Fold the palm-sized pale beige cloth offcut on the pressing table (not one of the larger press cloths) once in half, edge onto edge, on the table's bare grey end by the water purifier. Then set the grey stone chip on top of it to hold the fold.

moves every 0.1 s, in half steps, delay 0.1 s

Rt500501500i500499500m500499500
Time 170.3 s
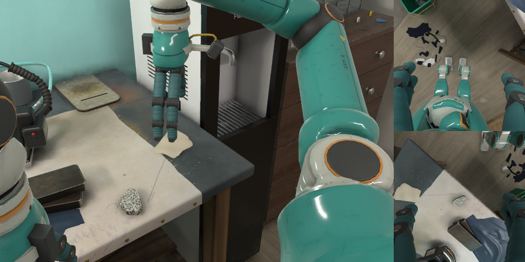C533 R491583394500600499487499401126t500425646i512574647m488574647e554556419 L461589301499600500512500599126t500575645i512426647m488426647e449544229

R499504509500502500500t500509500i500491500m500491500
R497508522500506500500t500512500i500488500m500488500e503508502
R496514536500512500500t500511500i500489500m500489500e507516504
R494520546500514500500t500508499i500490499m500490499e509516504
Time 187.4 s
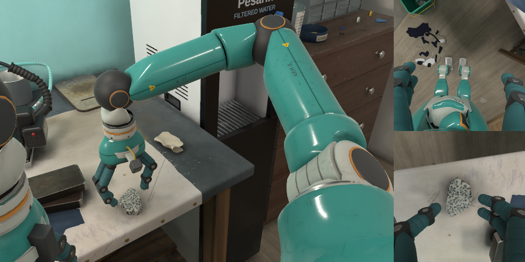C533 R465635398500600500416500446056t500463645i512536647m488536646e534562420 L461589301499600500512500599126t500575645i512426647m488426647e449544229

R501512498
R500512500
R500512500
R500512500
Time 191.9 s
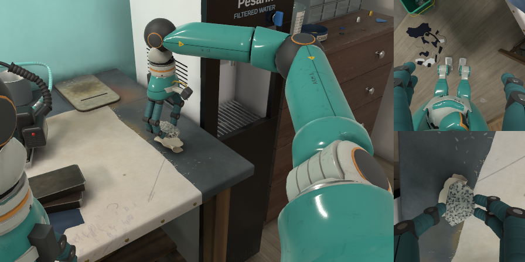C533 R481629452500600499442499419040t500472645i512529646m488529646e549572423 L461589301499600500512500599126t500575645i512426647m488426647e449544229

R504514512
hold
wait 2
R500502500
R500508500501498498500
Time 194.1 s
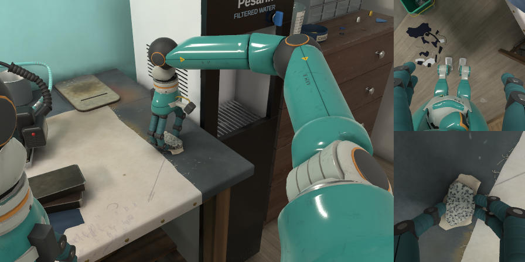C533 R482641454500600500445500417040t500472645i512529646m488529646e548572423 L461589301499600500512500599126t500575645i512426647m488426647e449544229

hold
hold
hold
hold
hold
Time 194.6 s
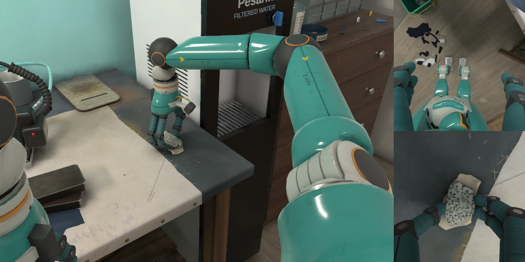C533 R482640454500600500445500417040t500472645i512529646m488529646e548572423 L461589301499600500512500599126t500575645i512426647m488426647e449544229

hold
Rt500507498i500495499m500495499
R499500502t500501500i500499500m500499500
Rt500496500i500503500m500503500
R500500500t500495500i500504500m500504500
Rt500495500m500504500
hold
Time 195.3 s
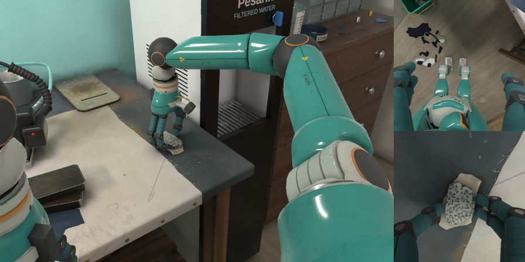C533 R482640454500600500445500417047t500468645i512532646m488532646e548572423 L461589301499600500512500599126t500575645i512426647m488426647e449544229

Rt500495500i500505500m500505500
R500498500
R500496500
R500494500t500497500i500503500m500503500
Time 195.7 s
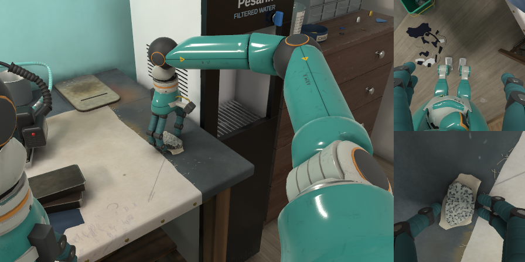C533 R482640454500600500445500417056t500463645i512536646m488536646e548572423 L461589301499600500512500599126t500575645i512426647m488426647e449544229

R500484500t500493500i500507500m500507500
R501470498
R504454491
R507440483
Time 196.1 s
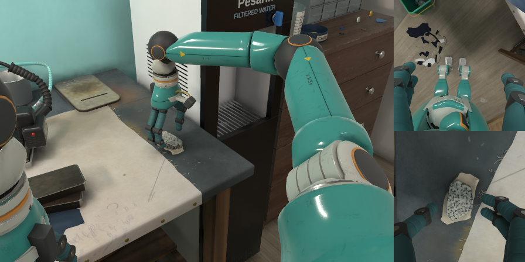C533 R482636454500600500445500417068t500457645i512542646m488542646e549572423 L461589301499600500512500599126t500575645i512426647m488426647e449544229

R515428469
R523422455
R531426442
R534438434e537504495
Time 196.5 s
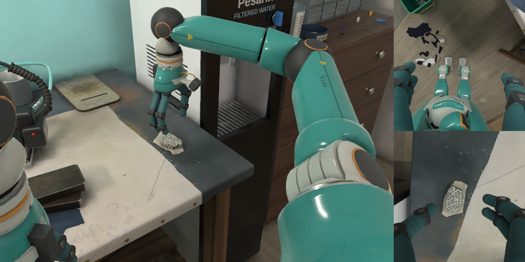C533 R486620447500600501445500417070t500456645i512543646m488543646e554574423 L461589301500600500512500599126t500575645i512426647m488426647e449544229

R532452437e536488493
R529464442498500499500e532482492
R524476453e529484493
R518484466e522480493
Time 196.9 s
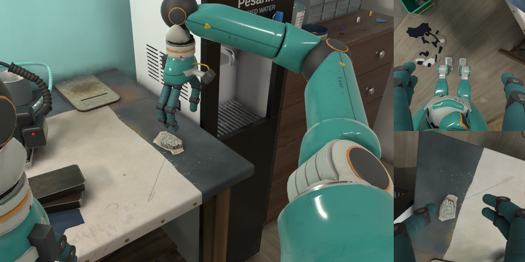C533 R493610434500600501445501417070t500456645i512543646m488543646e562574422 L461589301500600500512500599126t500575645i512426647m488426647e449544229

R510492481
hold
hold
hold
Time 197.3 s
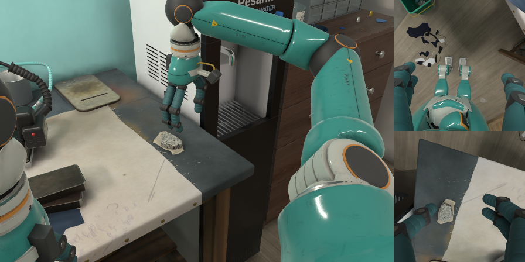C533 R495608430500600501445501417070t500456645i512543646m488543646e565571421 L461589301500600500513500599126t500575645i512426647m488426647e449544229

hold
hold
hold
hold
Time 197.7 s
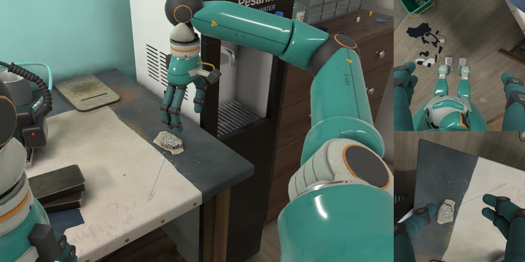C533 R495608430500600501445501417070t500456645i512543646m488543646e565571421 L461589301499600500512500599126t500575645i512426647m488426647e449544229

hold
hold
hold
hold
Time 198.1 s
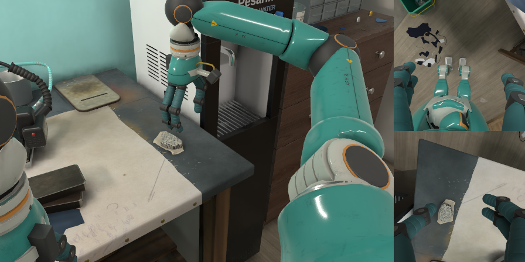C533 R495608430500600501445501417070t500456645i512543646m488543646e565571421 L461589301499600500512500599126t500575645i512426647m488426647e449544229

done
